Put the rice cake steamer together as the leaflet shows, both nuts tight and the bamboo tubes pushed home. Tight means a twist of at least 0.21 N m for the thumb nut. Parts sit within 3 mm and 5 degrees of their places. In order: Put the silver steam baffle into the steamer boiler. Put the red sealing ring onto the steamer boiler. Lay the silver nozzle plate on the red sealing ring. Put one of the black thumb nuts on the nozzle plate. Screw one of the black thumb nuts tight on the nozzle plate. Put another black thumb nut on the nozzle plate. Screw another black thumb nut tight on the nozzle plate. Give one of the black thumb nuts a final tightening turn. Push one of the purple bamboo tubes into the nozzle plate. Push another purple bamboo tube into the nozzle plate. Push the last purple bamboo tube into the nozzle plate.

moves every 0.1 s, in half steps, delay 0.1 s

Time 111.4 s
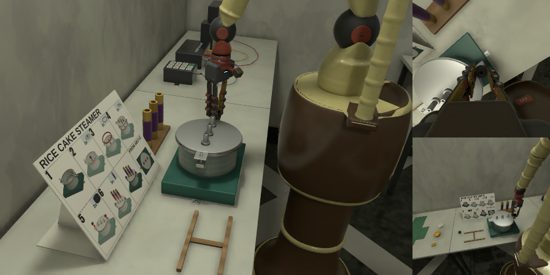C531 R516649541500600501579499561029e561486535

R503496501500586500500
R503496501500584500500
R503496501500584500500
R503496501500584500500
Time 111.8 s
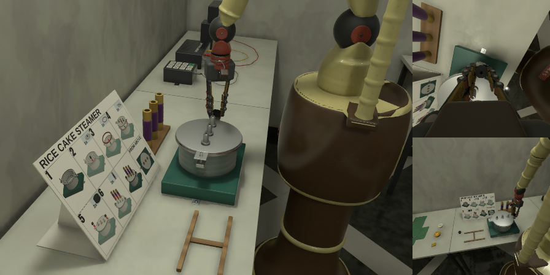C531 R517649541501600500600499506029e561486535

R503496501500584500500
R503496501500586500500
R504496503500586500500
R504496503500584500500
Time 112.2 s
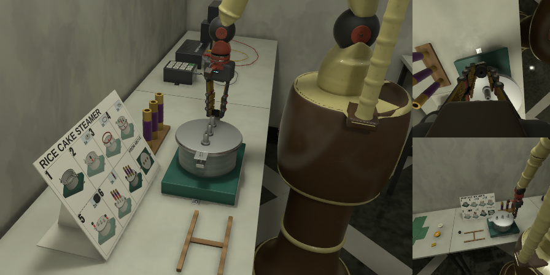C531 R517649540501600500589499455029e561486535

R504496503500584500500
R503496501500576500500
R503496501500546500500
hold
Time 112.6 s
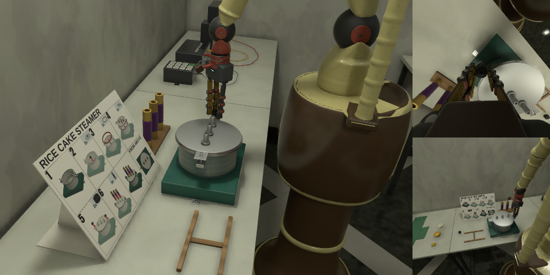C531 R518649540501600500552499415029e562486535

hold
R503496501500500500515
hold
hold
hold
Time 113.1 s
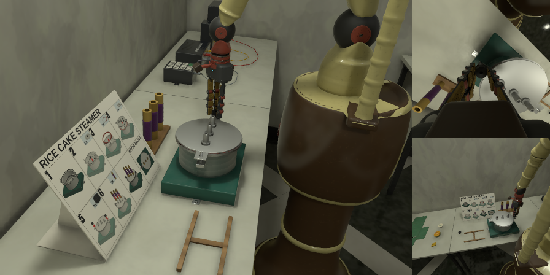C531 R518649540501600500550499413032e561486535

hold
hold
hold
hold
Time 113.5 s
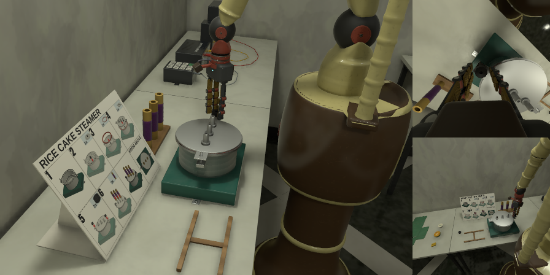C531 R518649540501600500550499413044e561486535

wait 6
R503498501500492500500
R503498501500470500500
R503498501500448500500
R501496502500436500500
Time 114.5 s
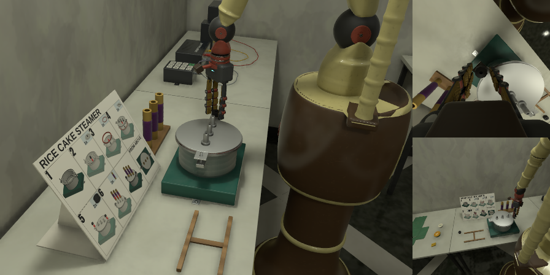C531 R518649540501600500566499425044e561486535

R504496503500434500500
R504496503500434500500
R504498503500434500500
R501498502500434500500
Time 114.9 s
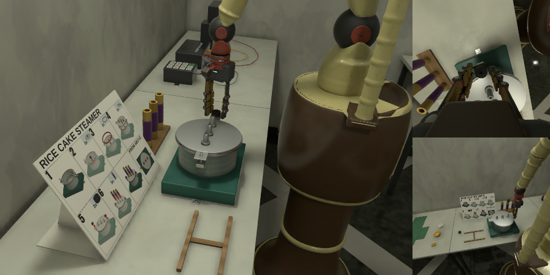C531 R518649540501600500590499457044e561486535

R501498502500434500500
R501496502500434500500
R503496501500436500500
R503496501500436500500
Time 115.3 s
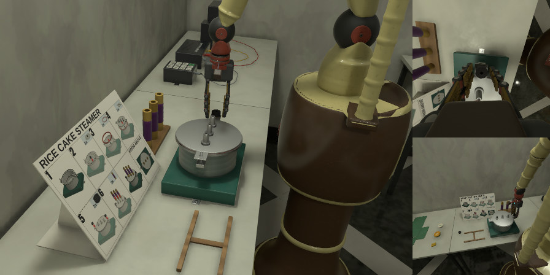C531 R517649541501600501600499508044e561486534

R503498501500434500500
R504498503500434500500
R505498502500434500500
R504496503500434500500
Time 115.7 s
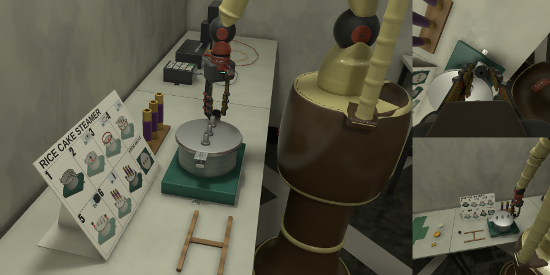C531 R516649541500600502585499552044e561486534

R503496501500434500500
R501496502500436500500
R503498501500436500500
R501498502500434500500
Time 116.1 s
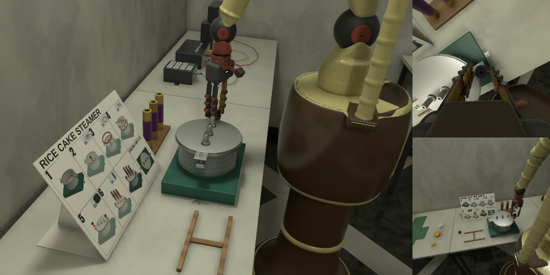C531 R516649541500600502558499581044e561485534

R503498501500434500500
R501496502500434500500
R503496501500436500500
R503496501500436500500
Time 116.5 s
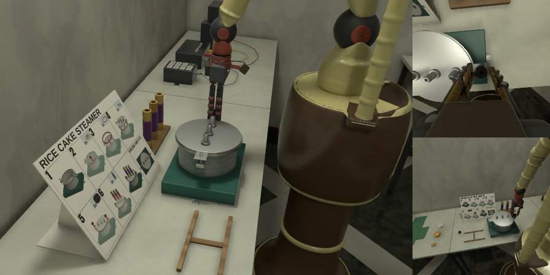C531 R515649541499600502515499599044e561485534

R503498501500434500500
R503498501500434500500
R504498503500434500500
R504496503500442500500
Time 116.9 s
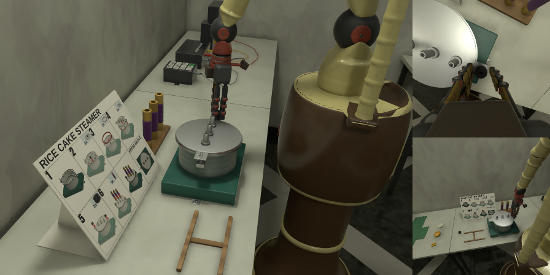C531 R515649540499600501469499595044e561485535

R503496501500466500500
R503496501500488500500
R503498501
R503498501
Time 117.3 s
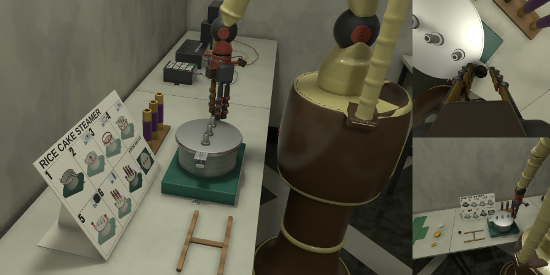C531 R515649540499600501450499586044e561485535

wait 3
R503496501500500500460
R503496501500500500460
R503496501500500500460
hold
R503498501500500500464
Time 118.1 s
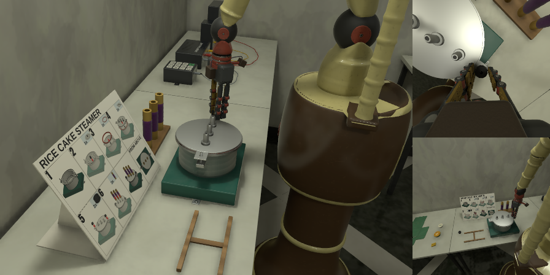C531 R515649540499600501450499586032e561485535

hold
hold
hold
hold
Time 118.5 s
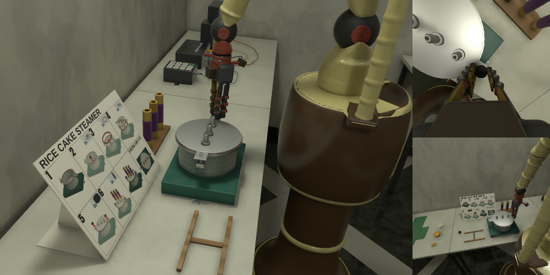C531 R515649540499600501450499586029e561485535

hold
hold
hold
R501498502
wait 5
R503496501
hold
hold
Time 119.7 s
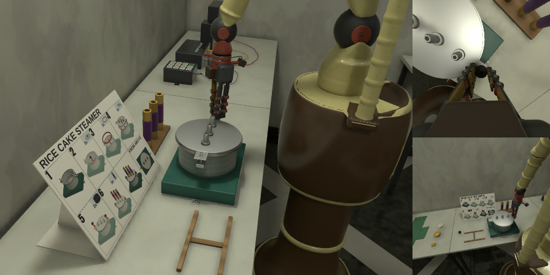C531 R515649540499600501450499586029e561485535

hold
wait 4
R503496501498502501500
R503496501498510501500
R503496501500518500500
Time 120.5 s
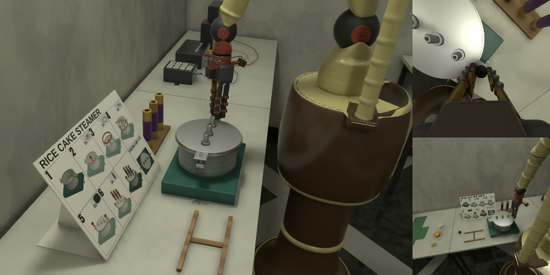C531 R515649540499600501452499588029e561485535

R503496501500518500500
hold
hold
R503496501500502500515
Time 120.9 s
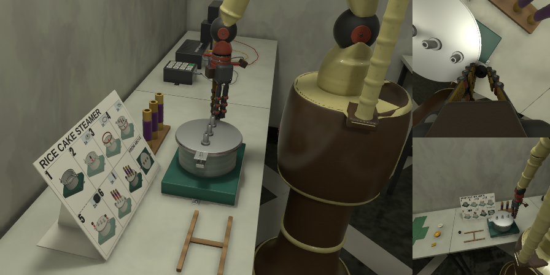C531 R515649540499600501459499591029e561485534

hold
hold
hold
hold
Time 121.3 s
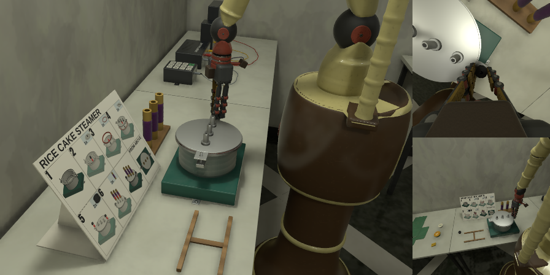C531 R515649540499600501460499592030e561485534

hold
R502498504
hold
hold
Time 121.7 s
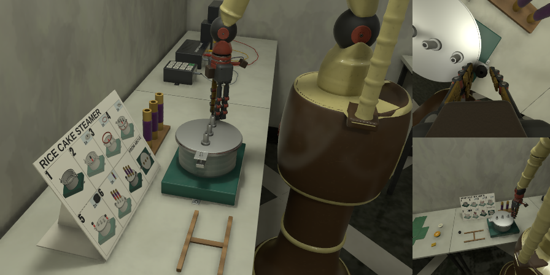C531 R515649540499600501460499592044e561485535

hold
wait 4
R503496501498500501500
hold
R504496500
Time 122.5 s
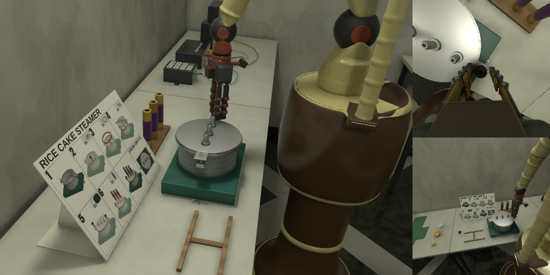C531 R515649540499600501460499592044e561485535

hold
hold
hold
R501498502498500501460
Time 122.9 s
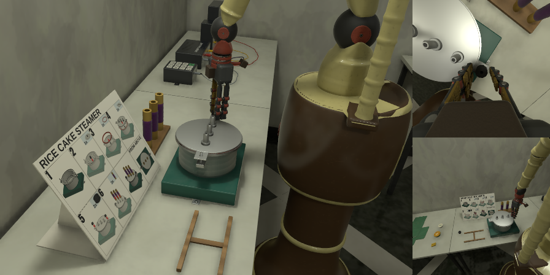C531 R515649540499600500460499592044e561485535

R501498502498500501460
R503498501500500500460
hold
R503496501
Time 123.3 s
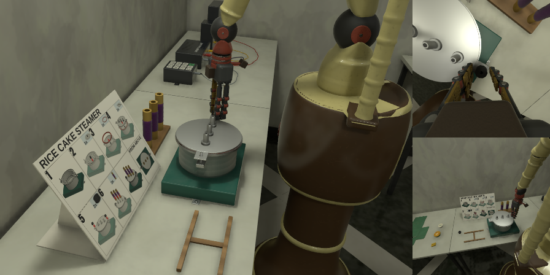C531 R515649540499600500460499592041e561485535

R503496501500500500463
R503496501
hold
hold
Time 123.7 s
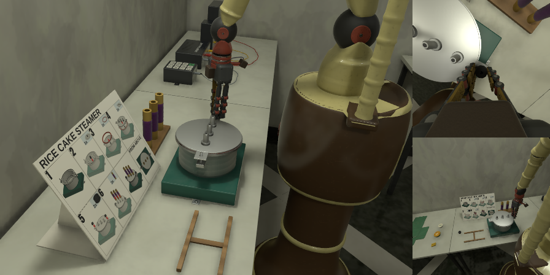C531 R515649540499600500460499592030e561485535

hold
hold
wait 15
R503496501500506500500
R503496501500518500500
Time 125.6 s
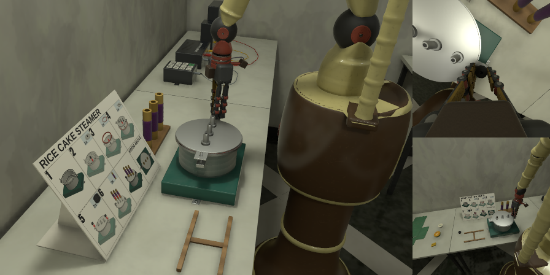C531 R515649540499600500460499592029e561485535

R503496501500530500500
R503496501498534501500
R504496503498532501500
R504496503498532501500
